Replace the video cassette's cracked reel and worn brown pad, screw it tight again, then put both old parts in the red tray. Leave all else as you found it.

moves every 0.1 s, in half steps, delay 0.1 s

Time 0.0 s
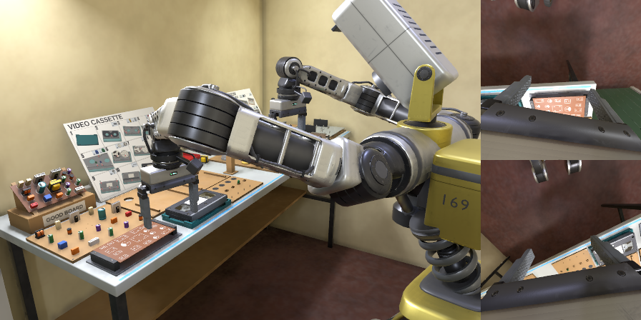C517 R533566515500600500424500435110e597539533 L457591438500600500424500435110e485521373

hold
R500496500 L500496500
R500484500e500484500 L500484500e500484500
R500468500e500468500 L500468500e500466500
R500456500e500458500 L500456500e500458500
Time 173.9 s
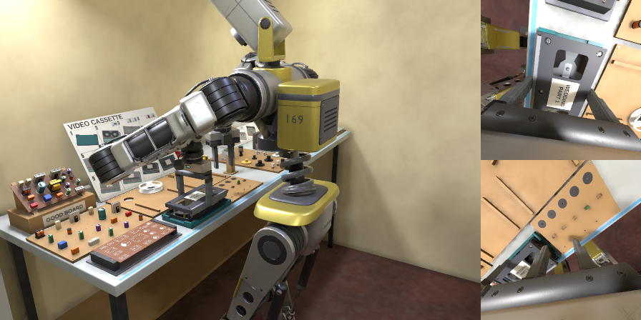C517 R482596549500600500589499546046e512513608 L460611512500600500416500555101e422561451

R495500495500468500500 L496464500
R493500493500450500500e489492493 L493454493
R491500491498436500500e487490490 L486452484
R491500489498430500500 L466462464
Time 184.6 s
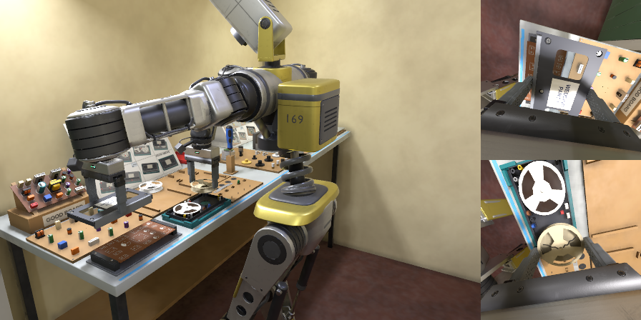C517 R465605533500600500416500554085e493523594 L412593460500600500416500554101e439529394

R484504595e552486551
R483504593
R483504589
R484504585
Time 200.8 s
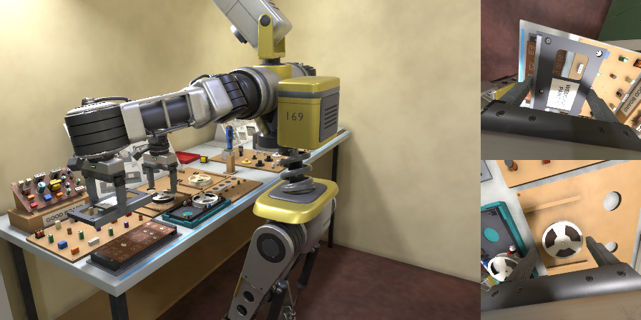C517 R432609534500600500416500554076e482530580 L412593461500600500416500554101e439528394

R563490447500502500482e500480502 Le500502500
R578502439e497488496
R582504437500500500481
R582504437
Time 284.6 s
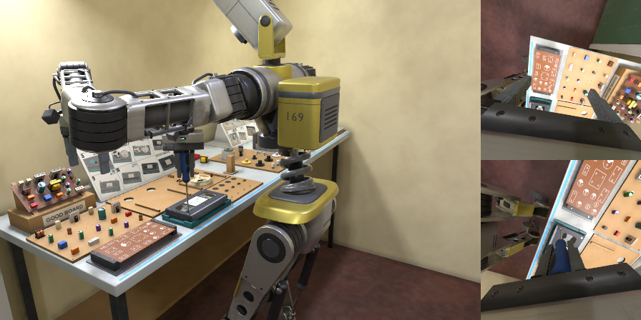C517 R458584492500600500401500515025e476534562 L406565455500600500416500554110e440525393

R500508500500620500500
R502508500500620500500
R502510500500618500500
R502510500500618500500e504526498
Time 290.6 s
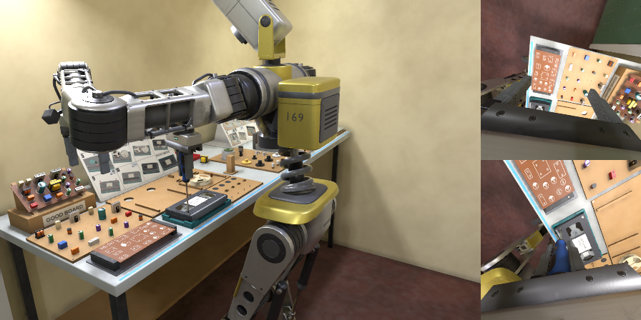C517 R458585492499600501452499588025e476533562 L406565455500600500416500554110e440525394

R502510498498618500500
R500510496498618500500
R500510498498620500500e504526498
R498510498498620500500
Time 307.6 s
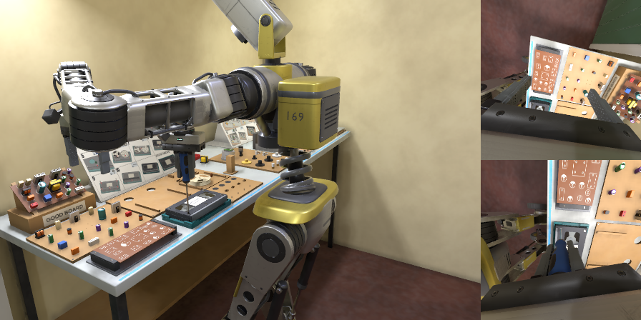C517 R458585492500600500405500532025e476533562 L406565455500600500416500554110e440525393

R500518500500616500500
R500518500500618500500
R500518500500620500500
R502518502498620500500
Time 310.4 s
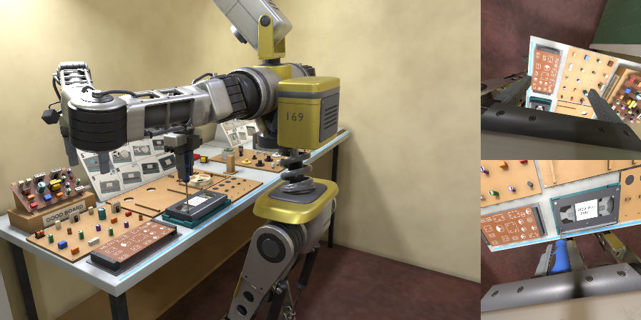C517 R458584492499600500552500585025e476537561 L406565455500600500416500555110e440525394

R500494500500452500500
R500490500500404498500
R498490504500388498500
R493492505500388500500
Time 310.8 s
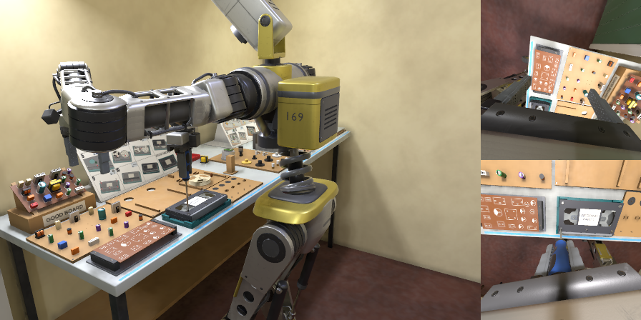C517 R458583492500600500508500600025e476534561 L406565455500600500416500554110e440525393

R487494508500388500500
R483494510500388500500
R478496513500388500500
R476498515500388500500
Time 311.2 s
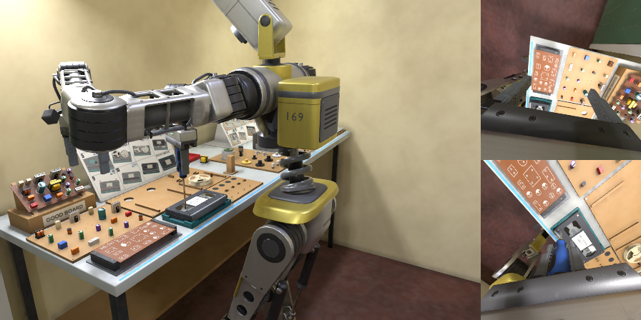C517 R455581494500600500438500578025e476531563 L406565455500600500416500554110e440525393

R474498517500388500500
R472498517500388500500e501496506
R472498517500388500500e500498502
R474498517502388500500
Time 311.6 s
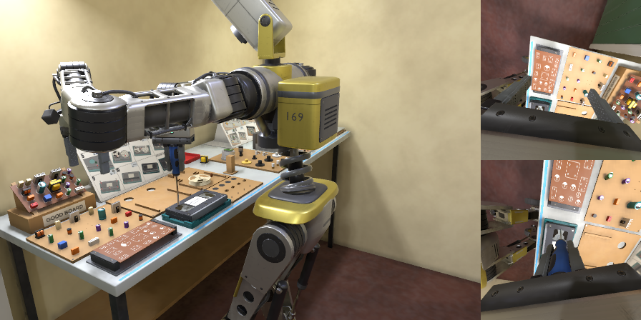C517 R448581498500600500400500493025e476529564 L406565455500600500416500554110e440525394

R476498517502386500500
R478502513500386500500
R480504512500388500500
R485502510500388500500
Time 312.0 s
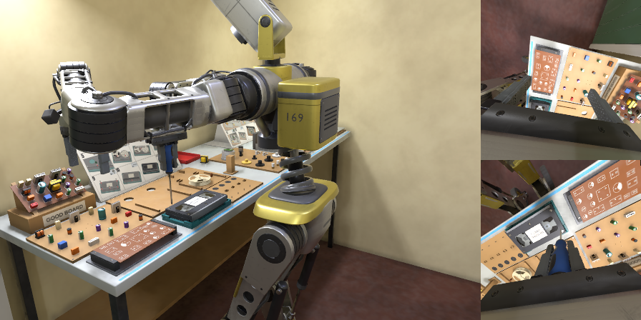C517 R443581501500600500441500420025e476528565 L406565455500600500416500554110e440525394

R491504507502388500500
R496506503502388500500
R498508500500386500500
R498510498500394498500
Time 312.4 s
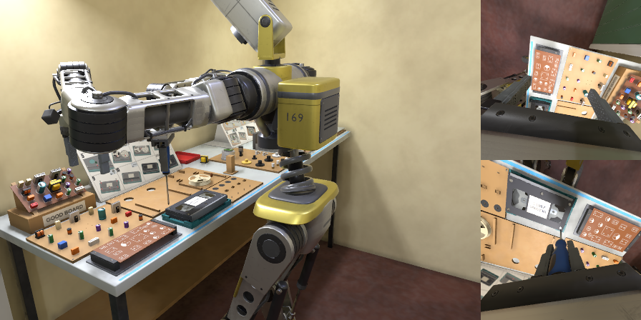C517 R441582502499600500522501403025e476527566 L406565455500600500416500554110e440525394

R500512500502436498500
R502512500500478500500
R502510500
R500508502500508500500
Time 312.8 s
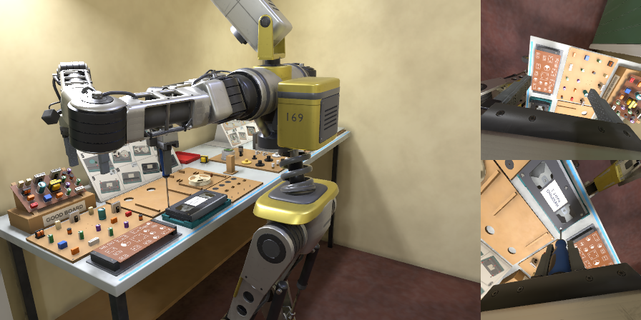C517 R441584502499600501559501419025e476528565 L406565455500600500416500555110e440525394

R500508500500550500500
R500508500500596500500e500514498
R500508502500616500500
R500508502498618500500
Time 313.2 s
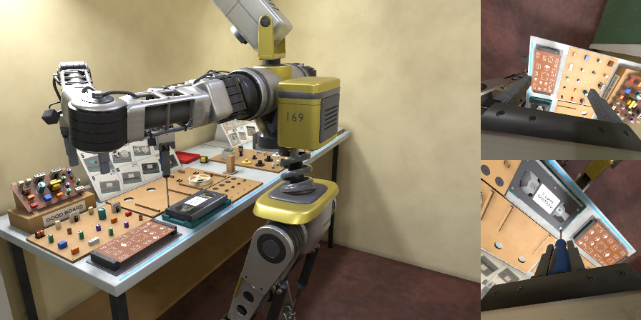C517 R441584502499600501515501401025e476529565 L406565455500600500416500554110e440525393

R500508502498618500500
R500508500500620500500
R500510500500620500500
R500510500498618502500
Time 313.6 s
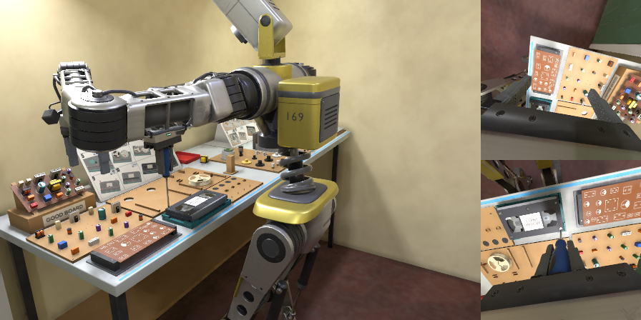C517 R441584503500600501432501427025e476530565 L406565455500600500416500554110e440525393

R500510500498618502500e503520504
R500510500498620502500
R500510498498620500500
R500510498498620500500
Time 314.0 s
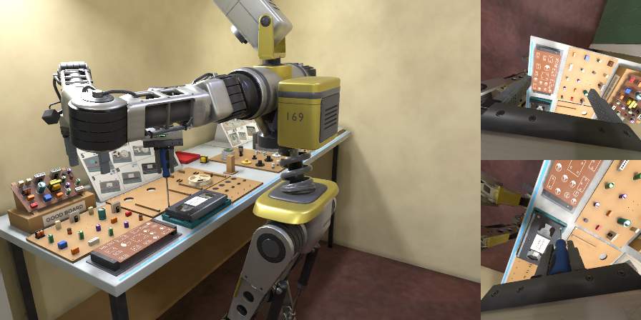C517 R442584503499600501400499507025e476532565 L406565455500600500416500554110e440525393

R502510498498618502500
R502510498498618502500
R500510498498620502500
R498510498498620500500e502524496
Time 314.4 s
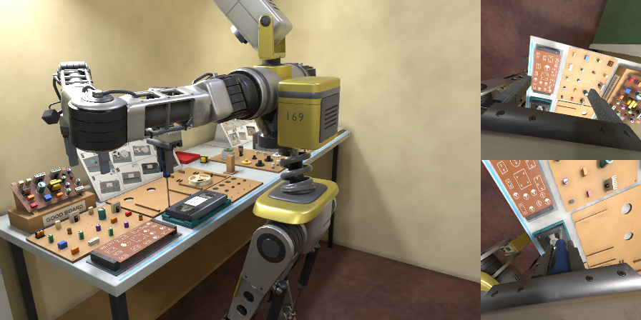C517 R442584503499600501434499575025e477533565 L406565455500600500416500554110e440525393

R498510500498618500500
R498510500498618502500
R500510500498620502500
R500510498500620502500
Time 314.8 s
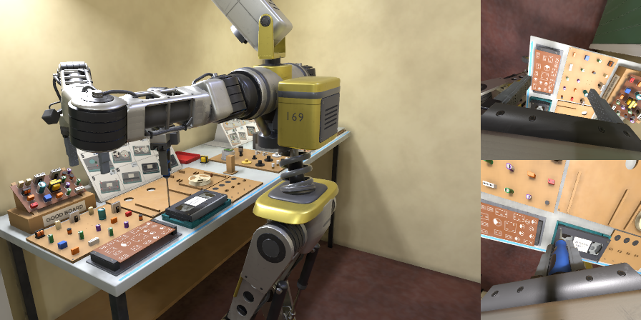C517 R442584502500600501529499596025e477537565 L406565455500600500416500554110e440525393

R498510498500620502500
R498510500498620502500e500498502
R498510502498618502500
R500510502498610502500
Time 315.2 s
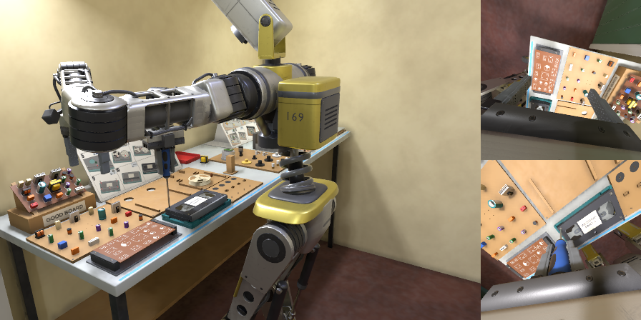C517 R442584502499600501593500537025e477538564 L406565455500600500416500554110e440525393

R500510500500570500500
R498510500500526500500
hold
hold
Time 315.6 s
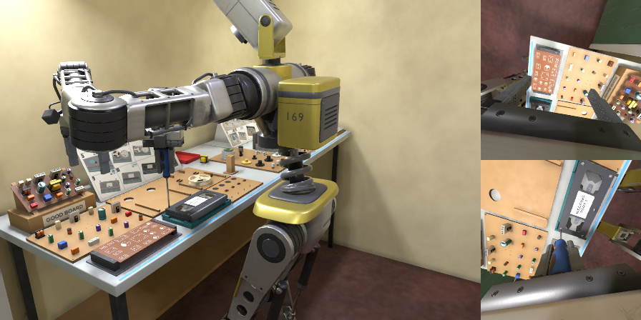C517 R442584502499600501600501496025e477539564 L406565455500600500416500554110e440525393

R500502500
R500496500500494500500
R500494500500452500500
R502494500500406500500
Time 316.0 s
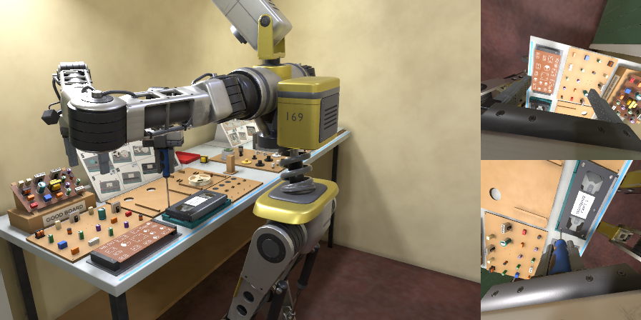C517 R442584502499600501599501512025e477538564 L406565455500600500416500554110e440525393

R502498500500388500500
R500500500500384500500
R500500500502384500500
R500500500502384500500
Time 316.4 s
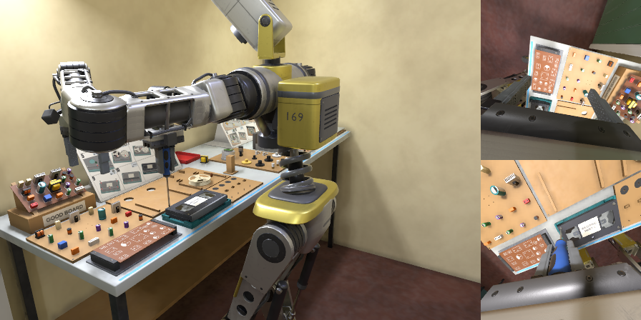C517 R442584502499600501554500584025e477534565 L406565455500600500416500554110e440525393

R500500500500384498500
R500500502500384498500
R500500502500382500500e500496502
R500500500500382500500
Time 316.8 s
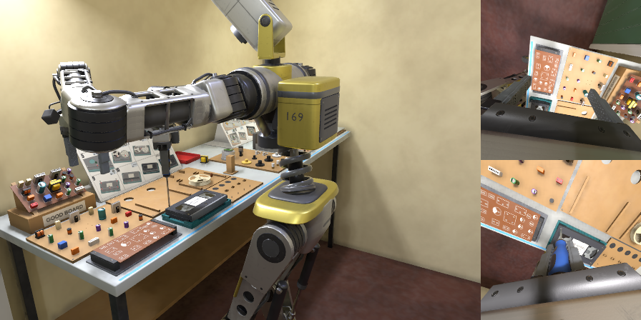C517 R442584502499600500468499595025e477532566 L406565455500600500416500554110e440525394

R500500500500384500500
R500500502500384500500
R498500502500384500500
R498500500500384500500
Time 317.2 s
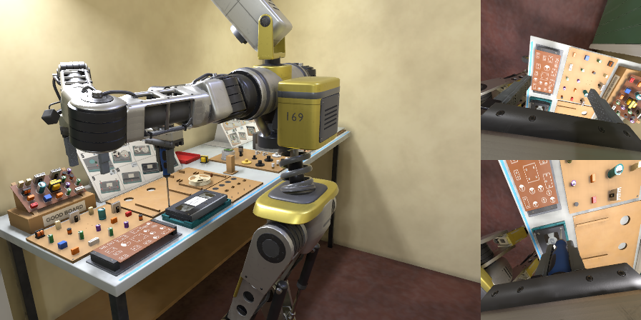C517 R442584503499600500406499535025e476530566 L406565455500600500416500554110e440525394

R500500498502384500500
R500500500502382500500
R500500500500382498500
R500500500500384498500
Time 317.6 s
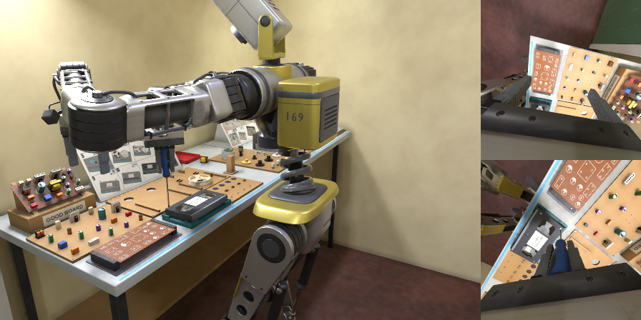C517 R442584503500600500415500448025e476529566 L406565455500600500416500554110e440525394

R500500500500384500500
R500500500502384500500
R498500500502384500500e498502496
R498500498500384498500
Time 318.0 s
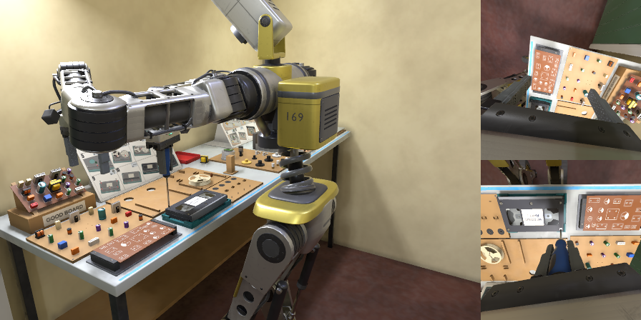C517 R441584502499600501487501401025e476528566 L406565455500600500416500554110e440525394

R500500500500384498500
R500500500500390500500
R500506500500432500500
R500512500500486500500
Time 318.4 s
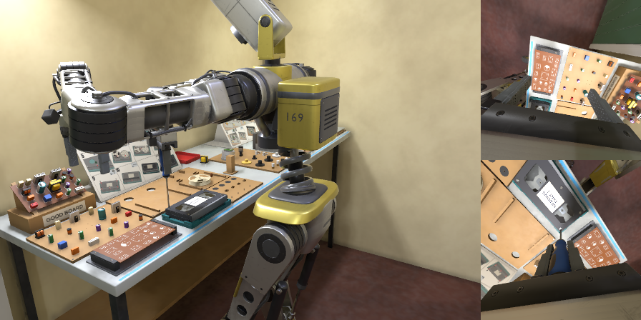C517 R441584502500600500557500418025e476528565 L406565455500600500416500554110e440525394

R500512500500546500500
R500512500500594502500
R500512500500616500500
R500512502500620500500
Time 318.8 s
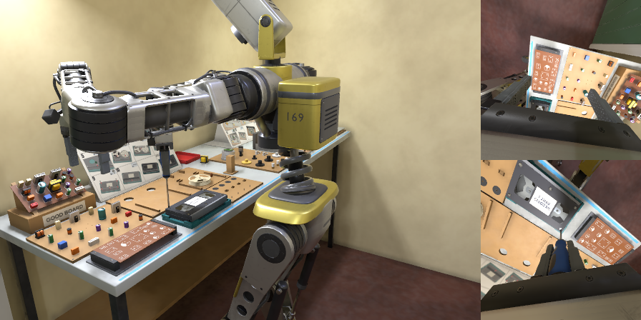C517 R441584502500600501503501400025e476528565 L406565455500600500416500555110e440525394

R500512502500618500500
R502512502498618500500e502518502
R502512502498620500500e502520502
R502512500500620500500e502518500
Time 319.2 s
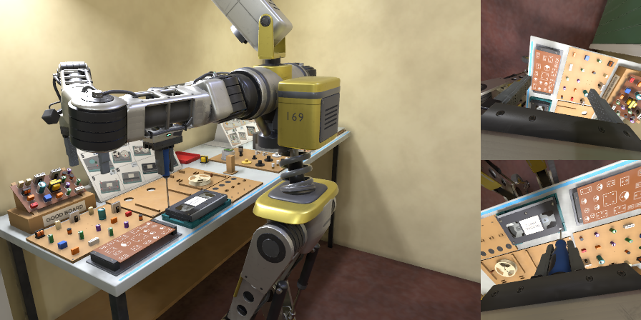C517 R441584503499600500424500435025e476530566 L406565455500600500416500554110e440525393

R502512500500620500500e500514498
R502512500498620500500
R500512500498620500500
R500512498498618500500
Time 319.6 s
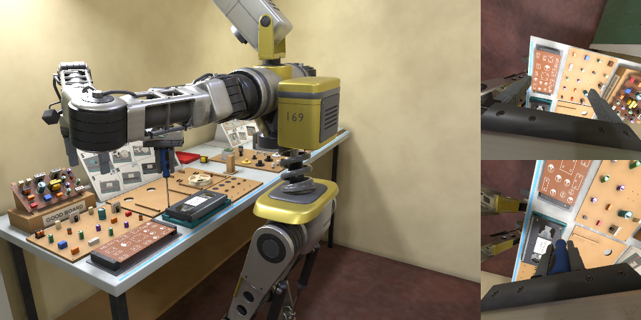C517 R442584503499600501402499519025e476531565 L406565455500600500416500554110e440525394

R500512498498618500500
R500512498498620500500
R500512498498620502500e502522498
R500512498498620502500
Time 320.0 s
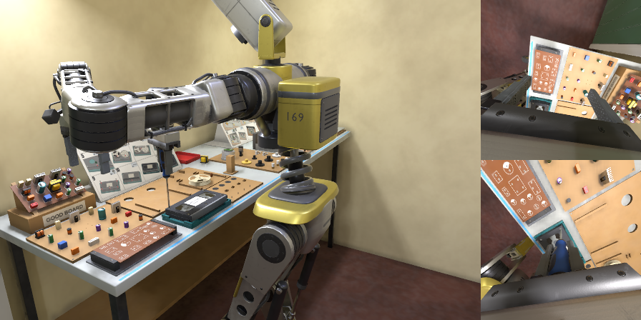C517 R442584503499600501454499589025e477533565 L406565455500600500416500554110e440525394

R500512498498620502500
R500512498498620502500
R500512500498618502500
R498512500498618502500
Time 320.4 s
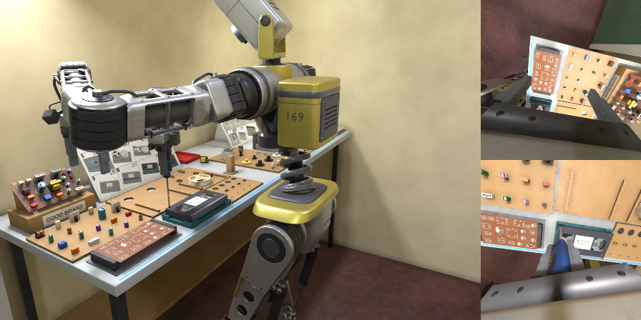C517 R442585502499600501540499592025e477536565 L406565455500600500416500555110e440525393

R498512500498620500500
R498512500498620500500
R498512500498620502500e504528497
R500512498500612502500
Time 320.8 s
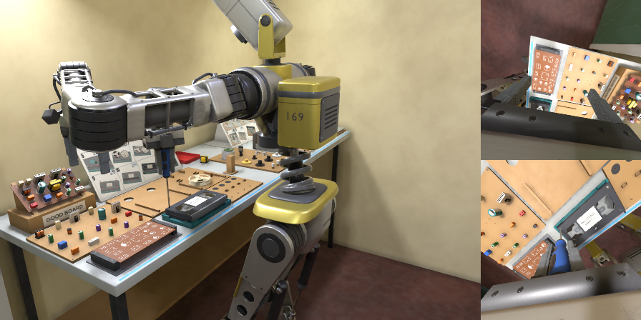C517 R442585502500600501597500525025e477539564 L406565455500600500416500554110e440525393

R500512498500570502500
hold
R498512502498506500500
hold
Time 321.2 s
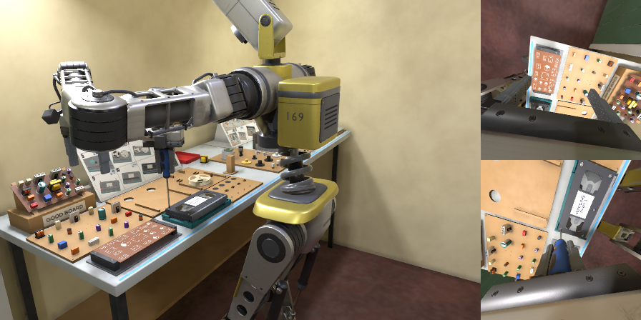C517 R442585502499600501600501496025e477541564 L406565455500600500416500554110e440525393

hold
R498504500
R498498500500494500500
R500496500500452500500
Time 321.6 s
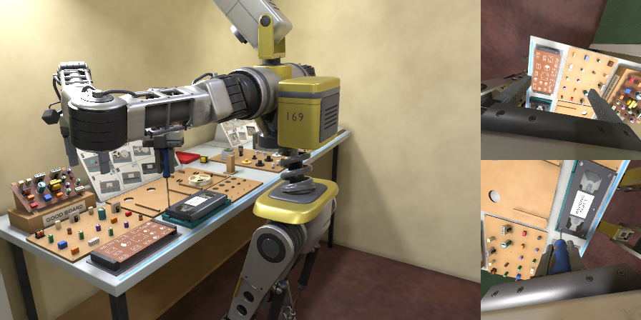C517 R441584502500600501600500497025e477541564 L406565455500600500416500554110e440525393

R502496500500406500500
R502498500500388500500
R500500500500384500500
R500500500500384500500
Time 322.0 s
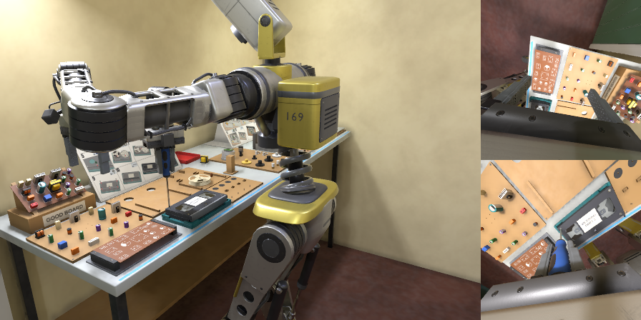C517 R442584502499600501579500561025e477538564 L406565455500600500416500554110e440525393

R500500500500384500500
R502500502502384500500
R500500502502384500500e500494502
R500500500500384498500
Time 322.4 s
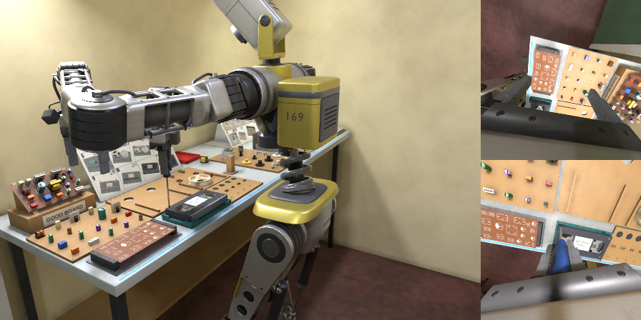C517 R442584503499600501491499600025e477534565 L406565455500600500416500555110e440525393

R500500500500384498500
R500500500500382500500
R500500500500382500500
R500500500500384500500
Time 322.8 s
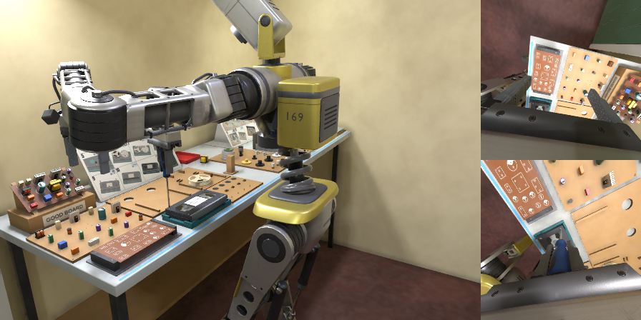C517 R442584503499600500416499555025e477532566 L406565455500600500416500554110e440525393

R498500500500384500500
R498498502500384500500
R500498502500384498500
R500500500502384498500
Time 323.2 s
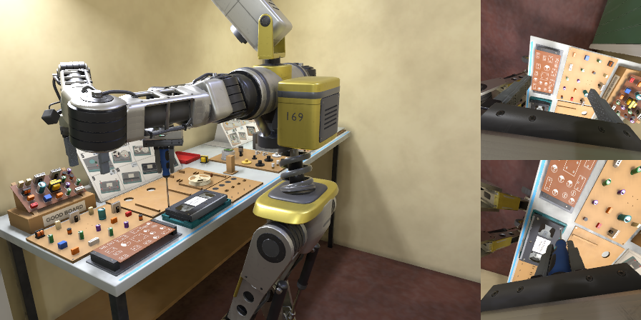C517 R442584503500600500405500470025e476530566 L406565455500600500416500554110e440525393

R498500498502384500500
R498500500500384500500e500500500
R500500500500382500500
R500500500500382500500
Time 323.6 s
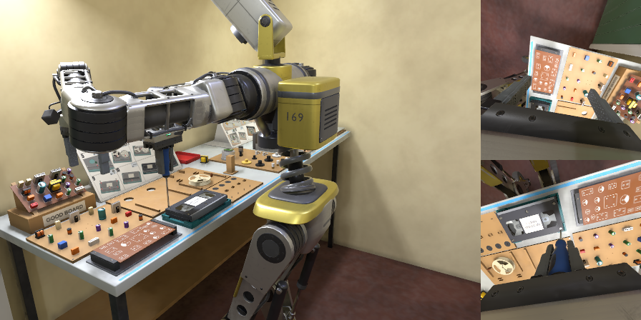C517 R441584503499600500464500407025e476529566 L406565455500600500416500554110e440525394

R500500500500384498500
R500500500502384498500
R500500500502392500500
R500506500500434500500
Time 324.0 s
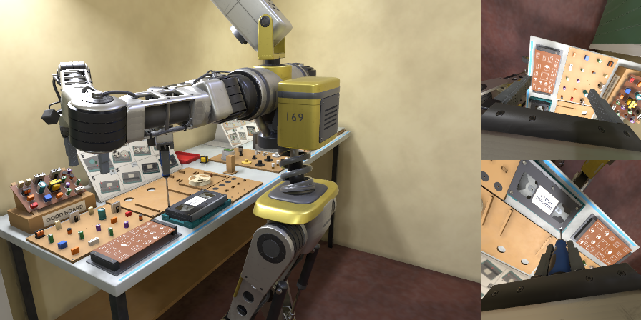C517 R441584502500600501548501412025e476528565 L406565455500600500416500554110e440525394

R500510500500486500500
R500510500500546500500
R500510500500594500500
R500510500498614500500e502514502
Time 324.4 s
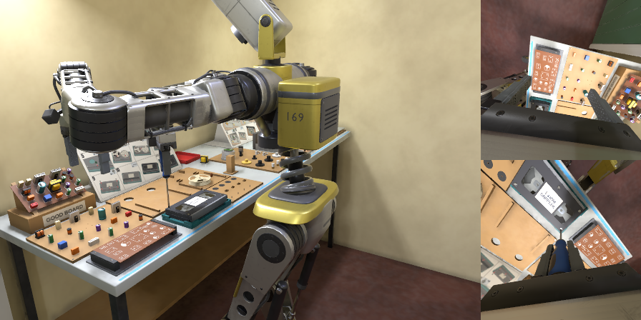C517 R441585502500600501524501403025e476528565 L406565455500600500416500555110e440525394

R500510500498618502500e502518502
R500512500500620502500
R500512502498620500500
R500512502498620500500
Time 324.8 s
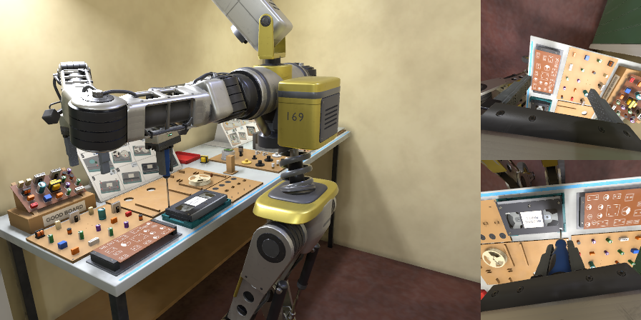C517 R441585503500600501439500421025e476530565 L406565455500600500416500555110e440525393

R500512500500620502500
R500512500500620502500
R500512500500620502500
R500512500498618500500e502520500
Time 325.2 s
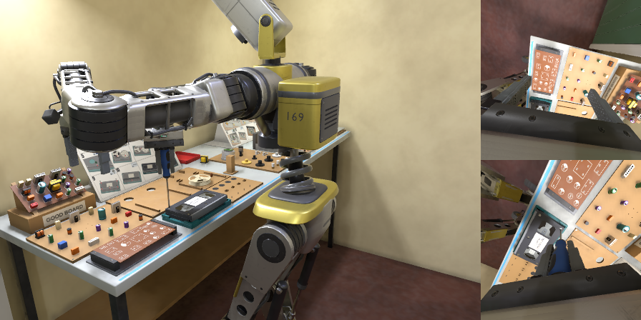C517 R442585503500600501401500487025e476531565 L406565455500600500416500554110e440525393

R500512502498618500500e504524502
R500512502500620502500e504520502
R500512500500620502500
R498512500500620500500
